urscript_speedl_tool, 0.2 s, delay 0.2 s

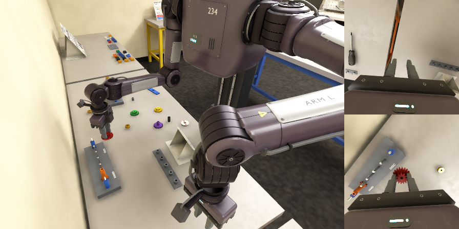R -297 596 652, 0 100 0, 18 0 98, 29. L 80 488 226, 0 100 0, -60 0 80, 28. Base. Camera 699, 0 60 80, 100 0 0

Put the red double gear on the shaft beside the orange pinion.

speedl(in_tool([-0.056, -0.151, -0.019, 0.03, 0.00, 0.16]), a=5) # right
rq_move(255) # right
speedl(in_tool([0.000, 0.000, 0.000, 0.00, 0.00, 0.00]), a=5) # left
rq_move(190) # left
set_base([0.000, 0.000, 0.00])
